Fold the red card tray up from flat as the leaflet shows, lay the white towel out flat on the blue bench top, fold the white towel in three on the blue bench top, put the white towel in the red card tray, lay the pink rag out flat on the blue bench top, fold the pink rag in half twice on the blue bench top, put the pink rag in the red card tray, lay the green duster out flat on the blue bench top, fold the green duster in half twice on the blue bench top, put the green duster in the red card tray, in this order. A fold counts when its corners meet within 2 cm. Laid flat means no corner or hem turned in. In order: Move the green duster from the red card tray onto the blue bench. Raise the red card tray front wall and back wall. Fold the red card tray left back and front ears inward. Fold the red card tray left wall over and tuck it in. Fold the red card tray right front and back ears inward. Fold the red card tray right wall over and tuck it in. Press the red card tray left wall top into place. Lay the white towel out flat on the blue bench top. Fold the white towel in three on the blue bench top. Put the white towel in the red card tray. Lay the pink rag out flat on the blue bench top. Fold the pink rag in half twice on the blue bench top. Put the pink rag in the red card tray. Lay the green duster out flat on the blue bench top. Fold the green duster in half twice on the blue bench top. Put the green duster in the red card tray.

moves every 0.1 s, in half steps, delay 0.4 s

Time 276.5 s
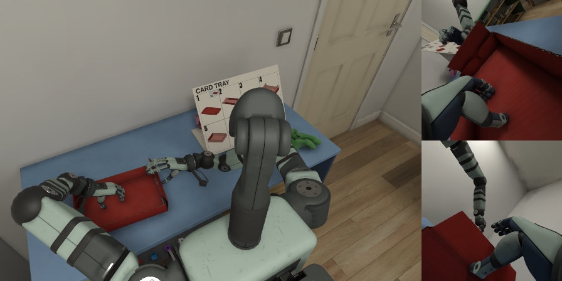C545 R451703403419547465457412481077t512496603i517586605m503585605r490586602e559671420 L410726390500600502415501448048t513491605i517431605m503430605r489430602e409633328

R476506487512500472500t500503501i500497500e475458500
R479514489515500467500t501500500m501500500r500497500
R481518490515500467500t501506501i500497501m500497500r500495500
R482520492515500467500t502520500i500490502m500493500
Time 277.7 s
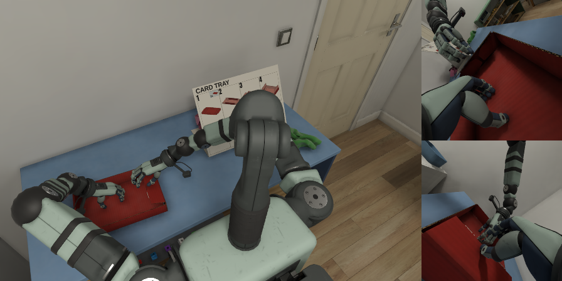C545 R441710398467593485415463463015t514536600i517559606m503570605r490577602e539640415 L411726390500600502415501448048t512491605i517431605m503430605r489430602e409633328

hold
Rt501488497
Rt500492497
R509508504499500504500t500494498i500503500m500503500r500502500 Lt503493499
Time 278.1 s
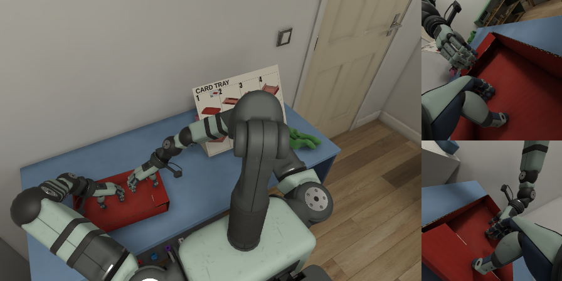C545 R439713397485599494409484461066t512497603i517576605m503576605r490577602e530635409 L410726390500600502415501448046t512489605i517431605m503430605r489430602e409633328

R516496506494498516500t500497498e533520527
R523480509486498528500i500504500m500504500r500504500 Lt503494499
R528470514482500535500t501497499i500504500m500504500r500504500 Lt503495500
R532468513483500537500
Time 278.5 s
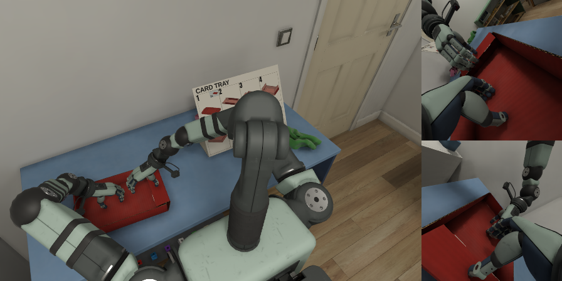C545 R440713397487599495409486461072t513491602i517576605m503576605r490577602e530634409 L410726390500600502415501447046t513489605i517431605m503430605r489430602e409633328

R536470514485500537500t500497500i500505500m500505500r500505500
R539476515485500537500t500502501i500501500m500501500r500502500
R544482520485500537500t500501501i500503500m500504500r500504500
R547492521484500535500t500500501i500505499m500506500r500506500 Lt502493501
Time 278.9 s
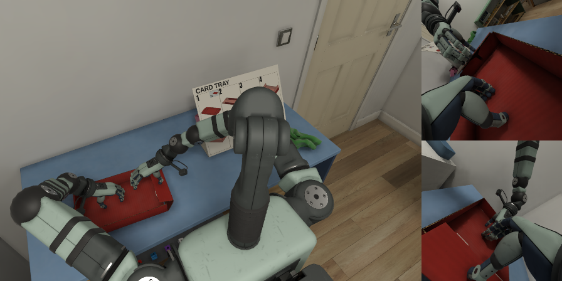C545 R444708400469594486414466463080t513488601i517581605m503581605r490581602e544640417 L411726390501600502415501448048t513491604i517431605m503430605r489430602e409633328

R544514520485500531500t500502502 Lt502494501
R537536517488500528500
R519542510491500521500
R502538501493500514500
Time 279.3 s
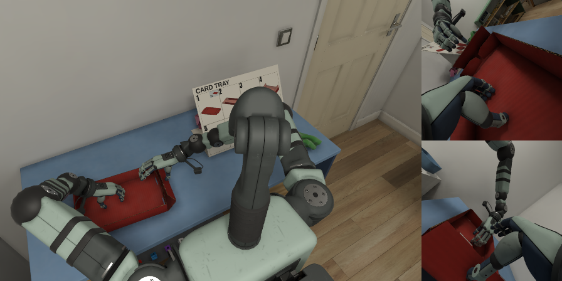C545 R452703403445580477426440468080t513488601i517585605m503584605r490585602e560650421 L411726390501600502415502448047t513490604i517431605m503430605r489430602e409633328

R488522495495500512500
R483504492496500509500
R484492494498500509500
R486486493496500509500
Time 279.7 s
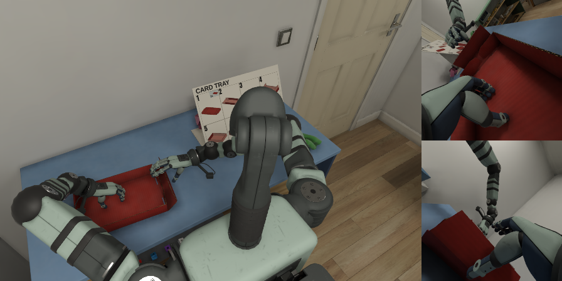C545 R458709406432567470439426473080t513489603i517589604m503589605r490590602e563663421 L411726390501600502415501448048t513491605i517431605m503430605r489430602e409633328

R486486493496500507500 Lt502494500
R484488494496500507500
R484492494496500509500
R484494494496500509500t499501500
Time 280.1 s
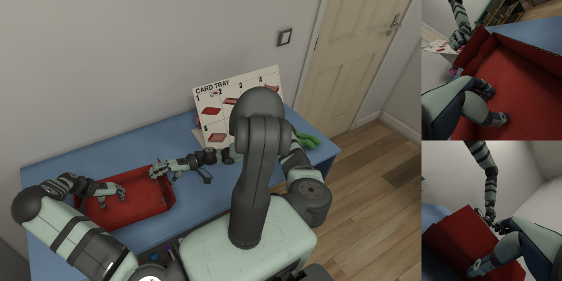C545 R455710404427561469444421475080t513489603i517589604m503589605r490590602e561667420 L411726390501600502415501448048t513491605i517431605m503430605r489430602e409633328

hold
Lt502495499
Rt499502501
hold
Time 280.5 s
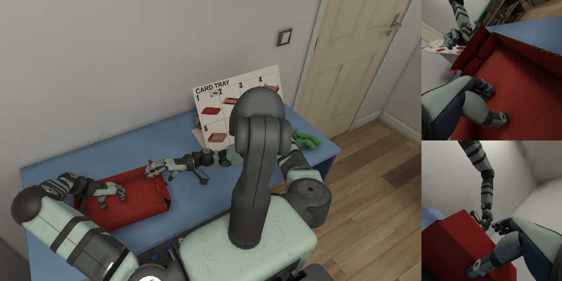C545 R451707403424555467449417478080t513489603i517589604m503589605r490590602e558670420 L411726390501600502415501448048t513491605i517431605m503430605r489430602e409633328

Rt500507502i500498501m500498500r500498500
R504502501499500504500t500506502i500497501m500499500r500495500
R507506502498500507500t500513503i500496501m500498500r500494500 Lt501495501
R509508502498500507500i500497501
R509510502497500505500t500510502i500498501m500498501
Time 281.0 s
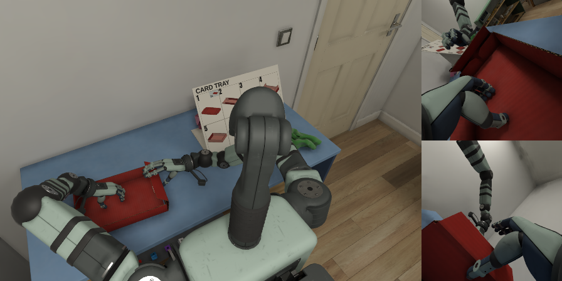C545 R450707403423554466450416479080t513489603i517589604m503589605r490590602e558670420 L411726390501600502415501448048t513491604i517431605m503430605r489430602e409633328

R506510500t500507501i500498501r500498500
R502508500m500498500
R502508501t500503500e503514497
R502508501
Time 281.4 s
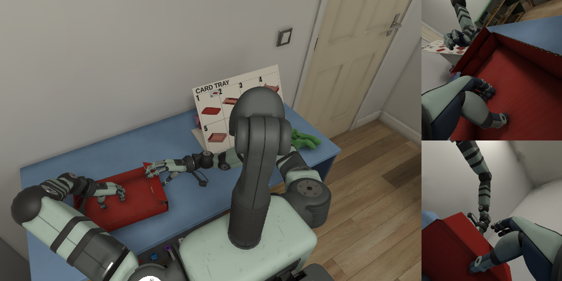C545 R452708403421550466454414480075t513498605i517585606m503587605r490584602e559674419 L411726390501600502415502448048t513491604i517430605m503430605r489430602e409633328

R504508501
R504508499t500501500r500499500
hold
Rm500499500
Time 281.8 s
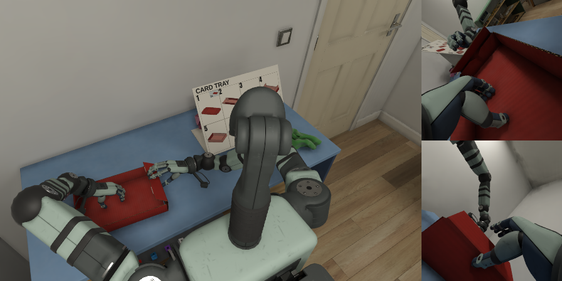C545 R453710404420550465454413480068t513503606i517582606m503585606r490582602e560676418 L411726390501600502415502448048t513491604i517430605m503430605r489430602e409633328

hold
hold
Ri501500500
Ri500499500
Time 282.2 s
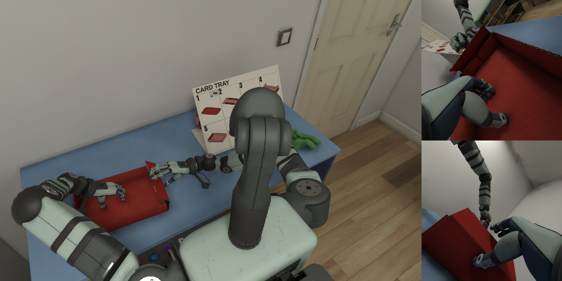C545 R454711404421550465454413480067t512504606i517582606m503584605r490582602e560676418 L411726390501600502415501448048t513491604i517430605m503430605r489430602e409633328

Ri500500499
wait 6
Lt502495501
hold
hold
hold
R498500499
hold
Lt502495500
hold
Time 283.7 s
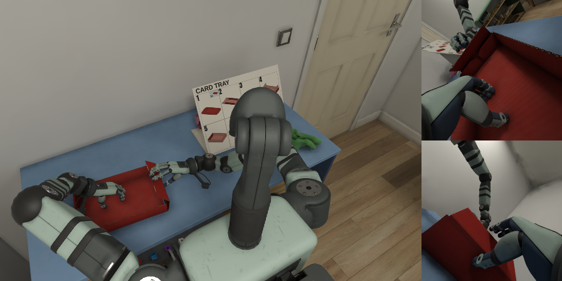C545 R454711404421550465454413480065t512504606i517579607m503584605r490582602e560676418 L411726390501600502415501448048t513491605i517430605m503430605r489430602e409633328

hold
Lt502495499
hold
hold
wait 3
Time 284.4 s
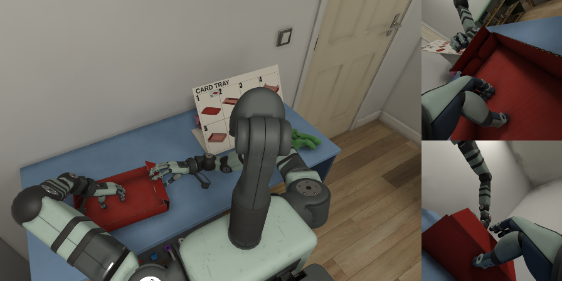C545 R454711404421550465454413480065t512504606i517579607m503584605r490582602e560676418 L411726390501600502415501448048t513491604i517430605m503430605r489430602e409633328

hold
Lt501495501
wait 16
Lt502495500
hold
hold
hold
hold
hold
hold
hold
hold
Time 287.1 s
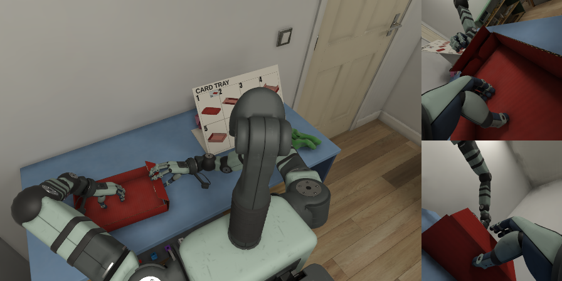C545 R453711404421550465454413480066t512504606i517581607m503584605r490582602e560676418 L411726390501600502415501448048t513491604i517430605m503430605r489430602e409633328

hold
Lt502494500
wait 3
Rt500500499
Rt500495499i500503499r500502500
Rt500491499i500504499m500501500r500504500
Rt500491499 Lt502494501
Rt500493499i500504499
Rt500496499
hold
Rt501500500m500498500r500498500
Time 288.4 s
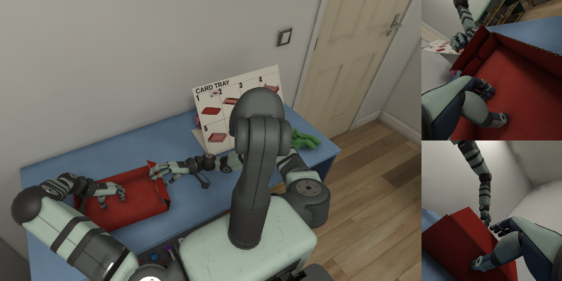C545 R453711404421550465454413480076t512495605i517583606m503585605r490585602e560676418 L411726390501600502415501448048t513491604i517430605m503430605r489430602e409633328

Rt500502501i500497500m500495500r500495500
Ri500493500m500492500r500492500
Ri500491500m500490500r500490500
Rt501500500i500491499m500489500r500489500 Lt502495499
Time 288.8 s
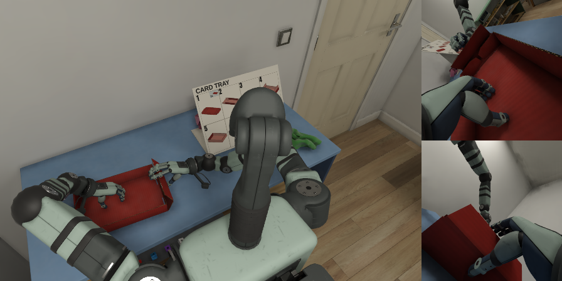C545 R453711404421550465454413480080t512491604i517585606m503585605r490585602e560676418 L411726390501600502415501448048t513491605i517430605m503430605r489430602e409633328

Ri500490500m500490500r500490500
Ri500496500m500495500r500495500
Ri500496500m500496500r500497500
Rt500507502i500499500m500499500r500497500
